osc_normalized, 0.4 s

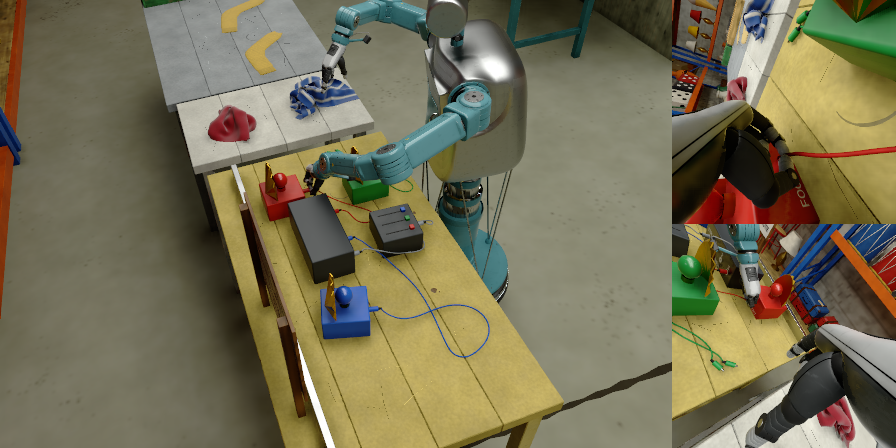R 452 -203 1032, 0 0 -100, 71 70 0, 71, tips 15 -12 123, 16 105 124, 6 44 74. L 567 138 834, 37 10 -92, -26 96 0, 0, tips 17 -37 105, 20 -52 108, 6 -45 63. Base. Camera 482 1611 2159, 0 -70 -71, -100 5 -6

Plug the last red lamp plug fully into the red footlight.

[0.000, 0.000, 0.000, 0.000, 0.000, 0.000, -0.48, 0.000, 0.000, 0.000, 0.000, 0.000, 0.000, 0.000, 0.000, 0.000, 0.020, 0.004, 0.113, 0.000, 0.001, -0.014, 0.77, -0.012, 0.123, 0.044, -0.023, -0.149, 0.044, 0.000, 0.003, 0.048, 0.000, 0.000, 0.000]
